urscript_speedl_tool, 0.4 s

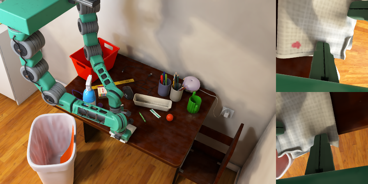R 19 1435 1043, 14 96 26, 86 1 -51, 0. L -26 1433 1109, 7 96 -27, -49 -20 -85, 0. Base. Camera 2184, 5 70 71, 100 -7 0

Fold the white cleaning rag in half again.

speedl(in_tool([-0.001, 0.046, 0.001, 0.00, 0.00, 0.00]), a=5) # right
rq_move(255) # right
speedl(in_tool([0.000, 0.000, 0.000, 0.00, 0.00, 0.00]), a=5) # left
rq_move(254) # left
set_base([0.000, 0.000, 0.000])
